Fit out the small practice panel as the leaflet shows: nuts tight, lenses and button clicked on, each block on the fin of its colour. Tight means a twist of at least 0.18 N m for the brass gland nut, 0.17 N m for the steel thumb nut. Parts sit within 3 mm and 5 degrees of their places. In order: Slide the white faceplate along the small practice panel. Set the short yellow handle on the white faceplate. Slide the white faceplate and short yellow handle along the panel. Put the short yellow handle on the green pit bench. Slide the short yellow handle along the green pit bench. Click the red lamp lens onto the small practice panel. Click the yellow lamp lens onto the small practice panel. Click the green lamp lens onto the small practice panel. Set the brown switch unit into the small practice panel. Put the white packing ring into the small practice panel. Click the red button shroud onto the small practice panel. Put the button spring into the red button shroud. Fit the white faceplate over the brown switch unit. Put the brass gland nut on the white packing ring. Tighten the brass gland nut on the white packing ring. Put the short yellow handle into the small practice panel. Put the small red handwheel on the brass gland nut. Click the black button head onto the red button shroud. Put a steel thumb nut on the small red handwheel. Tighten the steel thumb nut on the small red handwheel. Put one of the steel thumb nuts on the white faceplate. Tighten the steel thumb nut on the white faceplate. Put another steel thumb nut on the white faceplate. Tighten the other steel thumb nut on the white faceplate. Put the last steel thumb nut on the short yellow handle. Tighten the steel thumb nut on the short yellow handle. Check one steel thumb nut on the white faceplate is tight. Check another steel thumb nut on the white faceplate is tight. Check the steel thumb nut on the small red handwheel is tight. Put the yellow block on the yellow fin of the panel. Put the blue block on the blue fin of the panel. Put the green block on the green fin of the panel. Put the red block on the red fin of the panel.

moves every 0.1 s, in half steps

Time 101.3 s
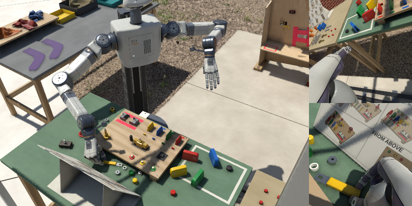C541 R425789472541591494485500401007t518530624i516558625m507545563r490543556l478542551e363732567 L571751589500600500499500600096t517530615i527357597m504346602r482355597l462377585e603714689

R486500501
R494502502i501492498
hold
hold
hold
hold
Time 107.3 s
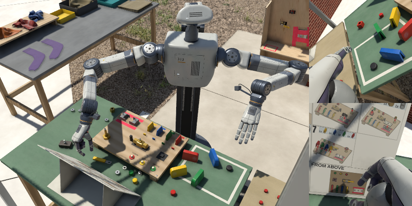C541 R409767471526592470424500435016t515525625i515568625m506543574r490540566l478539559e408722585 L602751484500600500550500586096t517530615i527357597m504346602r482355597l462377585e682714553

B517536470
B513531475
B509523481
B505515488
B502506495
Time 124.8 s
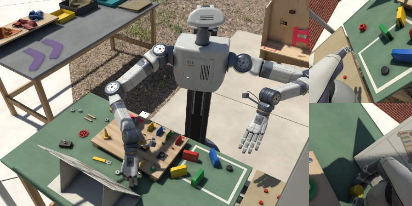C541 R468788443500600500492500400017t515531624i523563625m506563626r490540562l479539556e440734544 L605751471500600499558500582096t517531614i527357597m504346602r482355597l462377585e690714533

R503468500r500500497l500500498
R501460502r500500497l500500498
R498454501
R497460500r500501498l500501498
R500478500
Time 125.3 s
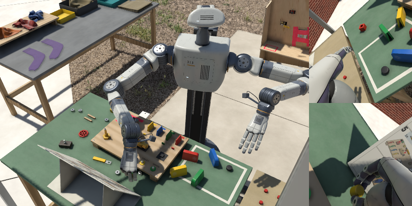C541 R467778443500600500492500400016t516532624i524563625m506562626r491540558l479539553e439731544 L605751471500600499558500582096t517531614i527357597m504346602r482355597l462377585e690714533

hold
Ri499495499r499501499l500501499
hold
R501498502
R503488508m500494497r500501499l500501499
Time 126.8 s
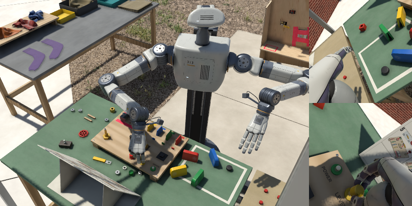C541 R476772463499600502492501400016t516532624i524563625m506562625r490542556l478542551e431728555 L605751471500600500558500582096t517531614i527357597m504346602r482355597l462377585e690714533

hold
R500506500t500513496i499493498r500501500
R500510500t501517494i499491497m500492497
R500516500
R500516500498500501500m499491496
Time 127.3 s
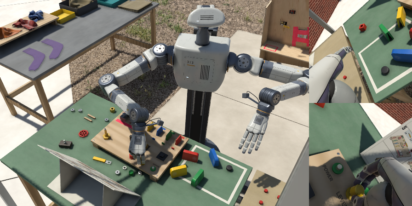C541 R476774463499600502492502400015t515533624i524563625m507562625r490543556l478542551e431729555 L605751471500600499558500582096t517531614i527357597m504346602r482355597l462377585e690714533

R500516500
R500516500
R500516500
R500516500
R502512499
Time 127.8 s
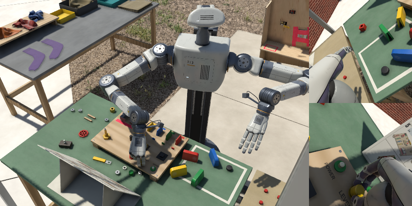C541 R476777463498600501492501400014t515532624i524562625m505561624r490543556l478542551e431731555 L605751471500600499558501582096t517531614i527357597m504346602r482355597l462377585e690714533

R502514499
Rt502518494m500493498
hold
R500510500
R500506500
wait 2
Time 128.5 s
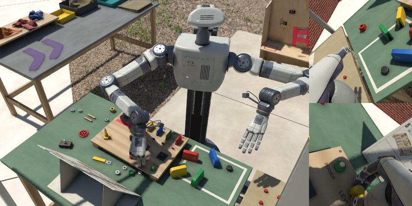C541 R476777463498600501492500400014t515532624i524562625m505561625r490543556l478542551e432731555 L605751471500600499558501582096t517531614i527357597m504346602r482355597l462377585e690714533

R500502500
R500500500
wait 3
Rt501509498i499496499m500496499
R500500500t500499500i500499500m500499500
Rt500498500i500502500m500502500
Rt500496500i500504500m500504500
Rt500493500i500508500m500509500r500499502l500499501
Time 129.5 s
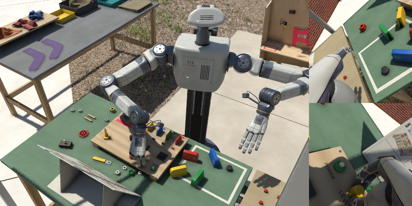C541 R476777463498600501492501400021t515528624i524565625m505564625r490543556l478542551e431731555 L605751471500600499558500582096t517531614i527357597m504346602r482355597l462377585e690714533

R500500500t500493500i500508500m501510500r500498504l501497503
Rt500496500i500504500m501505500r500499503l501498505
Rr500499506
R499490498500498500500l500500502
R496474498500492500500r500499505l500500503
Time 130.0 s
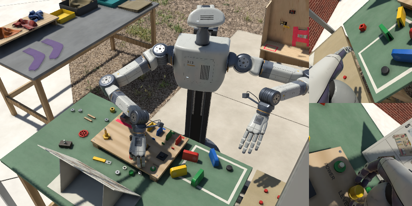C541 R476776463498600501493501400033t515523624i524571625m506571625r490540563l478539556e431730555 L605751471500600499558500582096t517531614i527357597m504346602r482355597l462377585e690714533

R484466492500476500500r500500502e489474506
R469474483502452499500r500500502l500500503
R456490475502434499500
R452504473500424497500
R454518472498426497500
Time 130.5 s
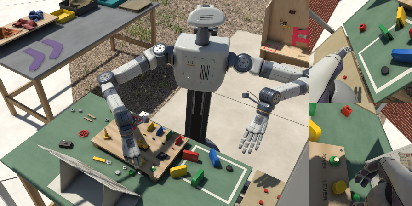C541 R467773458499600501540502408033t515523624i524571625m506571625r490540566l478539559e430726556 L605751471500600499558500582096t517531614i527357597m504346602r482355597l462377585e690714533

R457532473498432497500
R468544481499450498500
R483542491499472498500
R493532498
hold
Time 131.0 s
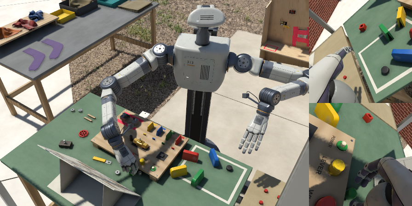C541 R462781455500600500565500424033t515523624i524571625m506571625r490540566l478539559e434731551 L605751471500600499558500582096t517531614i527357597m504346602r482355597l462377585e690714533

R500504500498500501500
hold
hold
R501510502
R503518500
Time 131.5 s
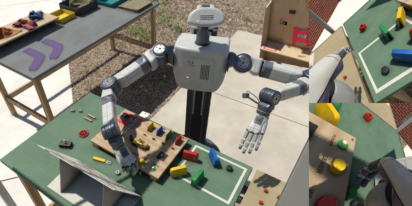C541 R462783455500600500565500424033t515523624i524571625m506571625r490540566l478539559e434731551 L605751471500600499558500582096t517531614i527357597m504346602r482355597l462377585e690714533

R503528500
R500530497
R499526498
R502516499
R501508502
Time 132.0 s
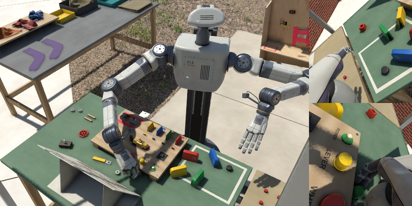C541 R462788454500600500565500424033t515523624i524571625m506571625r490540566l478539559e435734551 L605751471500600499558500582096t517531614i527357597m504346602r482355597l462377585e690714533

hold
hold
hold
Rt500505500i500496500m500495500
hold
Ri500496500m500495500
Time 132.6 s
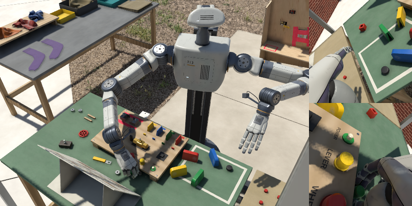C541 R462788455500600500565500424025t515527624i524567625m506567625r490540566l478539559e435734551 L605751471500600499558500582096t517531614i527357597m504346602r482355597l462377585e690714533

Rt500504500i500496500m500495500
Rt500504500m500495500
Rt500504500i500496500m500495500
R500498500t500499500i500496500m500501500
R500494500m500501500
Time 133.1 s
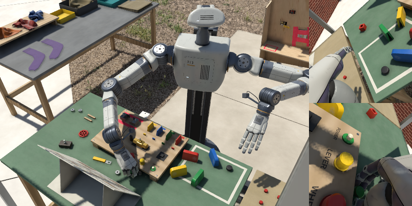C541 R462788455500600500565500424019t515529625i524562625m506564626r490540566l478539559e435734551 L605751471500600499558500582096t517531614i527357597m504346602r482355597l462377585e690714533

R500488500i499496500
R500476500i499496500
R500466500i500495500
R502456499t501505499i500500499m500498499e492474496
R502456499t501509498i499499499m500496498r500500497l501500498
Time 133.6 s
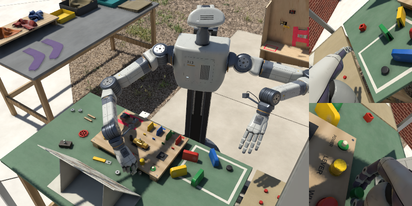C541 R462781454500600500565500424018t515528624i524560625m506563625r490540566l478539559e434731551 L605751471500600499558500582096t517531614i527357597m504346602r482355597l462377585e690714533

R500468497t501508498i499500499m500497499
R500488500502500499500i499497499m500497499r500500497l501500497
Rt500506499i500496499r500500497
Rt500507499i499495499m500496499r500500497l500500498
Rr500500497l500500498
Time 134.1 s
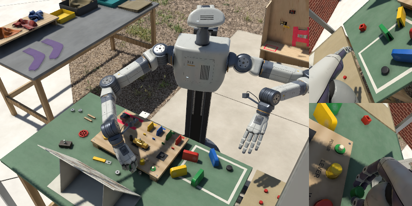C541 R462778454500600500565500424017t515530624i524560625m506563625r490540561l479539555e433729551 L605751471500600499558500582096t517531614i527357597m504346602r482355597l462377585e690714533

R506494501i499496499r500500497l500501498
R511484502t501508498l501501498
R531474501
R557468499r499501498l500501498
R580468500
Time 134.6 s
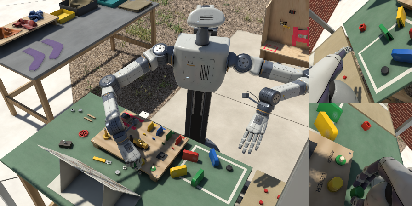C541 R470773454500600500565500424016t515530624i523560625m506563625r490541558l479541552e434728550 L605751471500600499558500582096t517531614i527357597m504346602r482355597l462377585e690714533

R589470498
R588480496501500502500r500502499l500501499
R582490496
R563504497
R534518499e509500488
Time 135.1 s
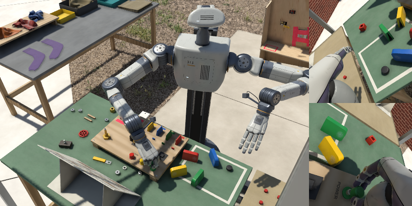C541 R489770454499600501565501424016t515530624i523560625m506563625r490543556l478542551e438727544 L605751471500600499558500582096t517531614i527357597m504346602r482355597l462377585e690714533

R513520500e503504498
Re500502500
hold
hold
hold
R500504500t500509497m500495498
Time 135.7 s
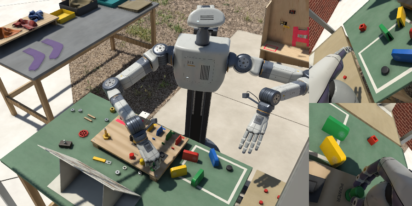C541 R490772454499600501565501424016t515530624i523560625m506563625r490543556l478542551e438727544 L605751471500600499558501582096t517531614i527357597m504346602r482355597l462377585e690714533

R500508500502498499500t500512497i499494498m500494498
R500512500
R500514500t501513497i499493498m499493497
R500514500
R500514500r500501499
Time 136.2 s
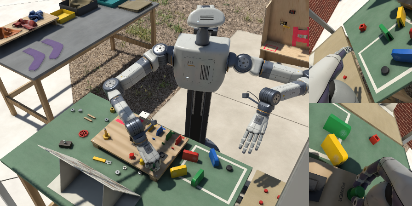C541 R490775454500600501566501425015t514531624i524559625m506562625r490543556l478542551e439729544 L605751471500600499558501582096t517531614i527357597m504346602r482355597l462377585e690714533

R498518501t501513496
R500516503
R500514503
R500512503t502514496i499493497m500493497
R498512501t502516495i499492497m500492497
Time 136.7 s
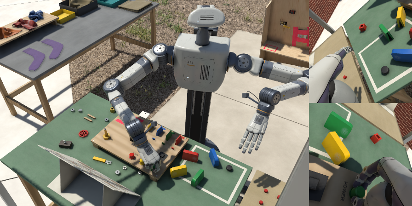C541 R490777454500600501566500425015t514531624i524559625m506562624r490543556l478542551e439730544 L605751471500600499558501582096t517531614i527357597m504346602r482355597l462377585e690714533

Rt502518494i498491497m500491497
R500506503
R500504503
hold
R498504501
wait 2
R500500500
R500498500
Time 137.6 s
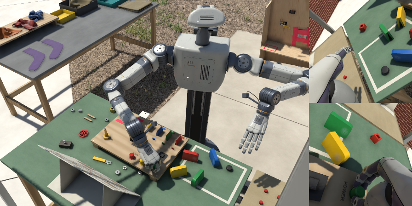C541 R490777454500600501566501425015t514531624i524559625m506562625r490543556l478542551e439730544 L605751471500600499558500582096t517531614i527357597m504346602r482355597l462377585e690714533

hold
Rt502512497i499494498m500494498
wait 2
Rt501506498i499497499m500497499
R498498501t500501500i499500500m500499500
Rt500498500i500502500m500502500
Rt500496500i500504500m500504500
Rt500492500i500511500m500509500r500499502l500499501
Rt501493500i500512500m500510500r500496504l500500503
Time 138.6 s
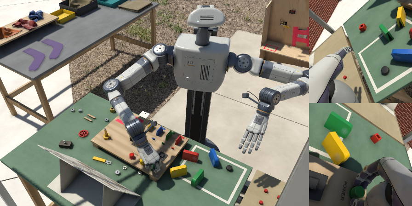C541 R490777454500600501566501425025t514526624i524565625m506567625r490543556l478542551e439730544 L605751471500600499558501582096t517531614i527357597m504346602r482355597l462377585e690714533

Rt501496500i500507500m501505500r500499505l500499504
Rm501500500r500499503l501497504
R500492500i500499500r500501504l501498505
R500476500
R500464500r500500503
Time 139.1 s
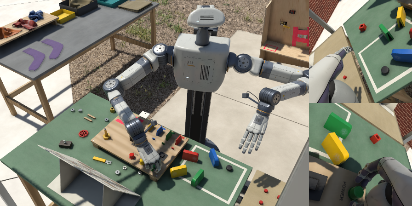C541 R490775454500600501566501425035t515522624i524572625m507571625r490541563l479539558e439729544 L605751471500600499558500582096t517531614i527357597m504346602r482355597l462377585e690714533

R501464502r500500502l500500502
R501474502
R500486500r500499501
Rr500499501
hold
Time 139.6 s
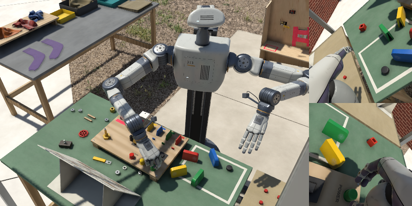C541 R490769454500600501566501425035t515522624i524571625m507571625r490540566l478539560e438727543 L605751471500600499558500582096t517531614i527357597m504346602r482355597l462377585e690714533

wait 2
Rt500497501i499505501m499496498
Rt500487502i497516502m498484487
Rt500475500i496525500m499474469
Rt501472498i495527497m501478461
Rt500479497i494518497m501490469
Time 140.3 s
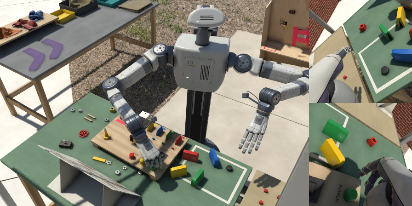C541 R490769454500600501566501425057t515499625i519597626m505545594r490540566l478539560e438727543 L605751471500600499558500582096t517531614i527357597m504346602r482355597l462377585e690714533

Rm501498481
Rt500496499i498502499
Rm500500495
R498500501t500505501i499495501m500500498
R485500506500504500500t500512502i499488501
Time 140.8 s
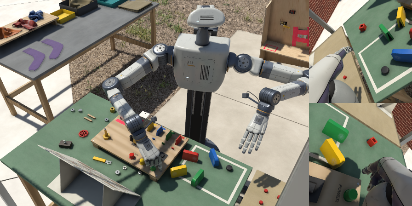C541 R490769454500600501566501425068t515489623i515600625m506544574r490540566l478539560e438727543 L605751471500600499558500582096t517531614i527357597m504346602r482355597l462377585e690714533

R464498515500508500500t500513501i500490500
R432498526500514500500t500512500
R409500536500518500500t500510500i500493499e456488564
R394502543500522500500t500511500i500490500e453486573
R390500543500522500500t500503500i500497500e457488575
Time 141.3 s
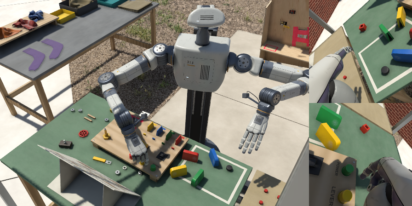C541 R473769461500600501556501417041t515508625i515584625m506544574r490540566l478539560e430725555 L605751471500600499558501582096t517531614i527357597m504346602r482355597l462377585e690714533

R393498544500522500500t501509500i501492500m500500498r500500498l500500498e463488573
R390496543500522500500t500503500i500497500m500500501r500500501l501500500
R390494543500522500500m500500501r500500501
R391498542500520500500t500503499i500495499m500500501r500500501
R390500541500522500500t500500499i500501500
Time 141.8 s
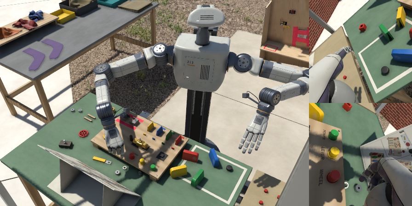C541 R446768472500600501540501408032t515514625i515578625m506544575r490540566l479539560e422722573 L605751471500600499558501582096t517531614i527357597m504346602r482355597l462377585e690714533

R390498541500522500500
R393498541500522500500t500498500i500503500
R396498541500522500500
R394498543500522500500
R394498543500522500500e493482540
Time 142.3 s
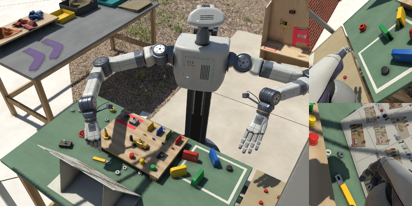C541 R420768482501600500521500402033t515514624i515580625m506544575r490540566l479539560e419719586 L605751471500600499558501582096t517531614i527357597m504346602r482355597l462377585e690714533

R390500543498522501500e494482535
R391502542500522503500
R394504543501520502500
R391504542500522500500
R393506541500522500500
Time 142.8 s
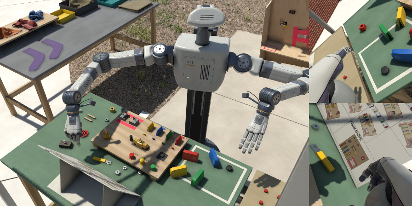C541 R393768493501600500503500400033t515513624i515580625m506544575r490540566l479539560e418717592 L605751471500600499558501582096t517531614i527357597m504346602r482355597l462377585e690714533

R396508541498522501500
R402514539501520502500
R414520535501518502500
R444526522501512502500
R471526512
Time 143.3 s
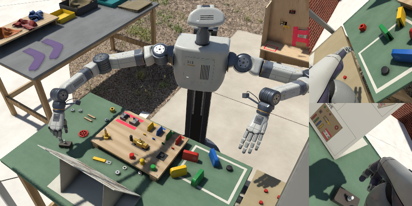C541 R370772502500600500487500401033t515513624i515580625m506544575r490540566l479539560e419718591 L605751471500600499558500582096t517531614i527357597m504346602r482355597l462377585e690714533

R491518502
R497506500
R500500500
hold
hold
R502514499499502498500t500503500i500498500
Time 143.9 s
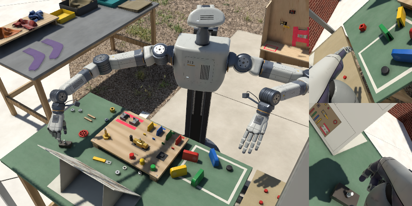C541 R369775502500600500486500401033t515514624i515580625m506544575r490540566l479539560e419719591 L605751471500600499558500582096t517531614i527357597m504346602r482355597l462377585e690714533

R502530499t500509500i500492500m500500498r500500499l500500499
R503544500t500503500i500498500m500500499r499500500l499500500
R502548499t500510499i500491499m500500498r500500499l500500498e503506498
R502544499t500499500i500501500m500500501r500500501l500500501e502508493
R499534498
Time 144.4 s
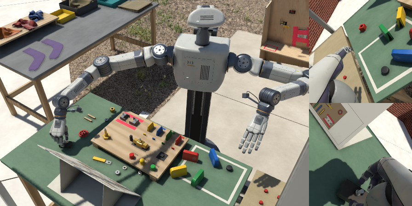C541 R370785502500600500486500401022t515521624i515573625m506543573r490540566l479539559e419721590 L605751471500600499558501582096t517531614i527357597m504346602r482355597l462377585e690715533

R500522500l500500501
R500514500
hold
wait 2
Rt500505500i500496500
hold
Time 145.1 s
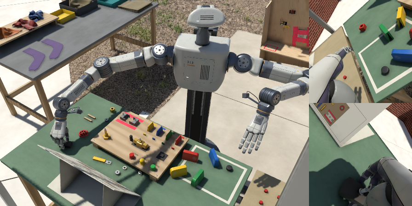C541 R370787502500600500486500401025t515519624i515575625m506544574r490540566l479539560e419723589 L605751471500600499558500582096t517531614i527357597m504346602r482355597l462377585e690714533

Rt500505500i500496500
Rt500504500i500496500
Ri500496500
Rt500499500i500496500
R500498500t500502500i500498500r500500499
R500492500t500507499i500494499m500500498r500500498l500500498
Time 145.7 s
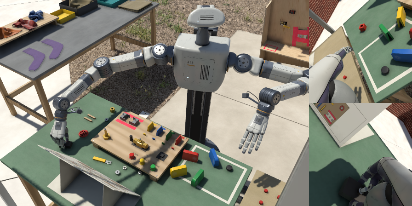C541 R370787502500600500486500401019t515523624i515570626m506544574r490540566l479539560e419723589 L605751471500600499558500582096t517531614i527357597m504346602r482355597l462377585e690714533

R500482500t501513497i501491497m500500497r500500497l501500497
R500468500t501511497i501490497m500500497r500500497
R501458502t500512497i501488497m500500497r500500497l501501497
R501452502m500500497r500500497
R501460502m500500497r500500497l500500498
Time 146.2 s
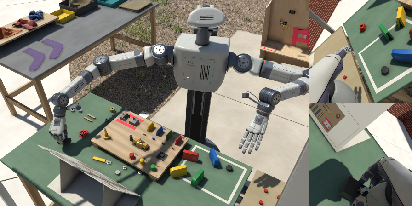C541 R370779502500600500486500401016t515525624i515569625m506544570r490540562l479540556e419720591 L605751471500600499558500582096t517531614i527357597m504346602r482355597l462377585e690714533

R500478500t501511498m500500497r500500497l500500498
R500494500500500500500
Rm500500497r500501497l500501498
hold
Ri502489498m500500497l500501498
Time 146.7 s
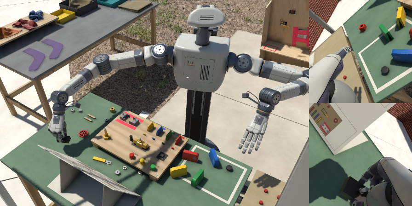C541 R370777502500600500485500401016t515525624i515569625m506544565r490541558l479540553e419719591 L605751471500600499558500582096t517531614i527357597m504346602r482355597l462377585e690714533

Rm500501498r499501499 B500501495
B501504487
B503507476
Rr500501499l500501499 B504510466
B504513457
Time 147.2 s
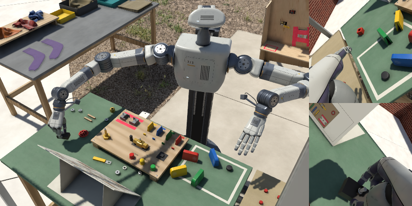C541 R366777512500600500480500402010t515530623i516564624m506545563r490542556l478541551e421719598 L599751467500600499562500578096t517531614i527357597m504346602r482355597l462377585e688714524

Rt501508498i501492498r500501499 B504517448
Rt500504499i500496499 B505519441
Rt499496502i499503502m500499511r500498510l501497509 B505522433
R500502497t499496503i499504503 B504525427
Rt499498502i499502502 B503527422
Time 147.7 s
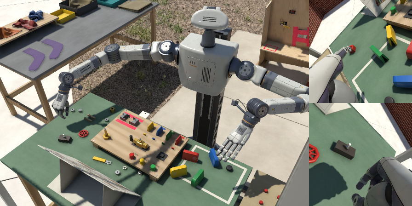C541 R362777551500600499459500409003t515534624i516561625m507543572r490540563l479539557e433719623 L579751456500600500578500563096t517531614i527357597m504346602r482355597l462377585e678714493

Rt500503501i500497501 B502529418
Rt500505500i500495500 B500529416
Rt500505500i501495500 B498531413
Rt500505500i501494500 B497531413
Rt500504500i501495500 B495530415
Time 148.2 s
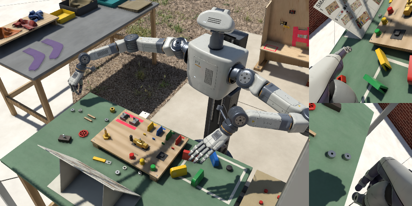C541 R372777606500600499434499425000t515539624i516555626m506544574r490540566l479539560e462719654 L552751452500600500593500537096t517531614i527357597m504346602r482355597l462377585e657715457

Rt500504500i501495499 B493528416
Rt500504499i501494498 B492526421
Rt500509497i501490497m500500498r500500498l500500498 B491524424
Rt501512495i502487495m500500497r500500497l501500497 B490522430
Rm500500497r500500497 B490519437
